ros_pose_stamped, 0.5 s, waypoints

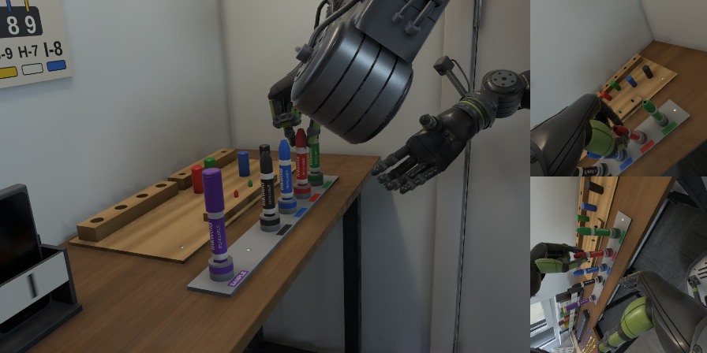R 233 113 840, -6 100 8, 61 10 -79, 96, tips 15 -12 123, 21 106 124, 4 106 125, -13 107 122, -28 104 102. L 386 178 849, -1 0 -100, -97 -23 0, 6, tips 16 -31 124, 16 -59 126, 7 -44 71, -9 -41 62, -21 -40 56. Camera -161 775 1045, 70 -65 -30, -70 -71 -6
right_pose: {position: {x: 0.2325, y: 0.1133, z: 0.8404}, orientation: {x: -0.636, y: -0.239, z: -0.217, w: 0.701}}
right_gripper: {position: 0.0960}
right_thumb: {thumb_x: 0.0150, thumb_y: -0.0120, thumb_z: 0.1231}
right_index: {index_x: 0.0211, index_y: 0.1057, index_z: 0.1242}
right_middle: {middle_x: 0.0040, middle_y: 0.1062, middle_z: 0.1253}
right_ring: {ring_x: -0.0125, ring_y: 0.1067, ring_z: 0.1216}
right_little: {little_x: -0.0281, little_y: 0.1044, little_z: 0.1022}
left_pose: {position: {x: 0.3856, y: 0.1781, z: 0.8494}, orientation: {x: -0.785, y: 0.619, z: 0.003, w: 0.000}}
left_gripper: {position: 0.0056}
left_thumb: {thumb_x: 0.0162, thumb_y: -0.0311, thumb_z: 0.1244}
left_index: {index_x: 0.0158, index_y: -0.0595, index_z: 0.1257}
left_middle: {middle_x: 0.0067, middle_y: -0.0439, middle_z: 0.0706}
left_ring: {ring_x: -0.0093, ring_y: -0.0409, ring_z: 0.0624}
left_little: {little_x: -0.0211, little_y: -0.0404, little_z: 0.0560}

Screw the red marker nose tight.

right_pose: {position: {x: 0.2324, y: 0.1132, z: 0.8405}, orientation: {x: -0.636, y: -0.239, z: -0.217, w: 0.701}}
right_thumb: {thumb_x: 0.0149, thumb_y: -0.0119, thumb_z: 0.1231}
left_pose: {position: {x: 0.3856, y: 0.1780, z: 0.8495}, orientation: {x: -0.785, y: 0.619, z: 0.003, w: 0.000}}
left_gripper: {position: 0.0000}
left_thumb: {thumb_x: 0.0116, thumb_y: -0.0429, thumb_z: 0.1216}
left_index: {index_x: 0.0206, index_y: -0.0470, index_z: 0.1217}
left_middle: {middle_x: 0.0067, middle_y: -0.0438, middle_z: 0.0707}
left_ring: {ring_x: -0.0093, ring_y: -0.0409, ring_z: 0.0625}
left_little: {little_x: -0.0207, little_y: -0.0404, little_z: 0.0552}
